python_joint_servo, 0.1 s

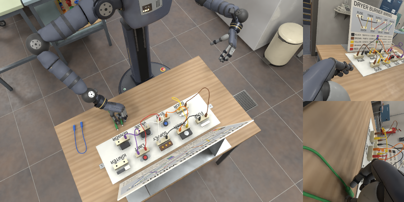R joints 10 84 -53 105 154 -10 -144, 436 -384 14, 58 -12 -80, 22 98 1, 8, tips 14 30 124, 15 63 125, 6 44 75, -10 40 66, -21 39 60. L joints -12 33 18 114 93 -73 2, 399 237 140, -16 -79 -59, -96 25 -9, 96, tips 15 12 123, 21 -106 124, 4 -106 125, -13 -107 122, -28 -104 102. Torso joints 764. Camera 941 -442 1131, -42 20 -89, 51 86 -4
right.servo_j([0.178, 1.471, -0.932, 1.838, 2.694, -0.181, -2.510])
right.gripper.move(0.008)
right.move_thumb(0.014, 0.030, 0.124)
right.move_index(0.015, 0.063, 0.125)
right.move_middle(0.006, 0.044, 0.075)
right.move_ring(-0.010, 0.040, 0.066)
right.move_little(-0.021, 0.039, 0.060)
left.servo_j([-0.208, 0.580, 0.313, 1.996, 1.621, -1.270, 0.040])
left.gripper.move(0.096)
left.move_thumb(0.015, 0.012, 0.123)
left.move_index(0.021, -0.106, 0.124)
left.move_middle(0.004, -0.106, 0.125)
left.move_ring(-0.013, -0.107, 0.122)
left.move_little(-0.028, -0.104, 0.102)
torso.move(0.764)

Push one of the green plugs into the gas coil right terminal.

right.servo_j([0.178, 1.471, -0.931, 1.838, 2.695, -0.181, -2.512])
right.gripper.move(0.007)
right.move_thumb(0.015, 0.033, 0.124)
right.move_index(0.015, 0.061, 0.125)
right.move_middle(0.006, 0.044, 0.074)
